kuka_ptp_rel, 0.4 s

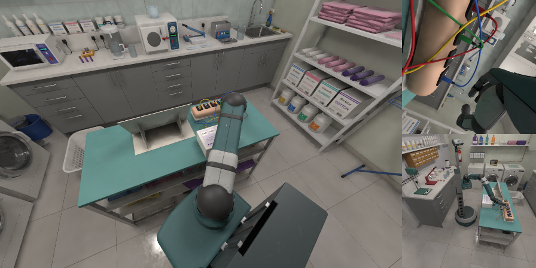R joints 59 66 73 -44 -75, 460 -709 158, -9 -97 -24, 98 -13 15, 10, tips 18 29 106, 18 65 107, 6 43 74. Torso joints 668. Base. Head -44 50. Camera -5 120 815, 46 -44 -77, -69 -72 0

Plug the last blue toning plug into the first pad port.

PTP_REL {A1 0.23, A2 -14.66, A3 10.53, A4 17.34, A5 16.93}
GRIP(9.9)
